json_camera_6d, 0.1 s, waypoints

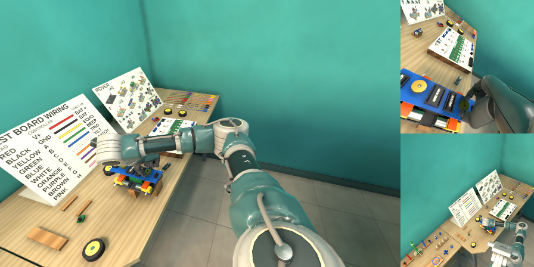R -198 140 656, 1 80 60, 46 -54 71, 10, tips 14 30 124, 16 64 125, 6 45 63, -10 43 56, -22 41 51. Base. Head -53 37. Camera 1382, 0 -80 -60
{"arm": {"position": [-0.198, 0.140, 0.656], "rotation": [-0.888, -0.269, 0.372, 0.459, -0.535, 0.709], "gripper": 0.010, "thumb": [0.014, 0.030, 0.124], "index": [0.016, 0.064, 0.125], "middle": [0.006, 0.045, 0.063], "ring": [-0.010, 0.043, 0.056], "little": [-0.022, 0.041, 0.051]}, "base": [0.000, 0.000, 0.000], "head": [-0.931, 0.638]}

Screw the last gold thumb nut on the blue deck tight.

{"arm": {"position": [-0.197, 0.140, 0.656], "rotation": [-0.891, -0.262, 0.370, 0.454, -0.538, 0.710], "gripper": 0.000, "thumb": [0.019, 0.048, 0.118], "index": [0.018, 0.047, 0.119], "middle": [0.006, 0.045, 0.063], "ring": [-0.010, 0.043, 0.056], "little": [-0.022, 0.042, 0.051]}, "base": [0.000, 0.000, 0.001], "head": [-0.928, 0.639]}
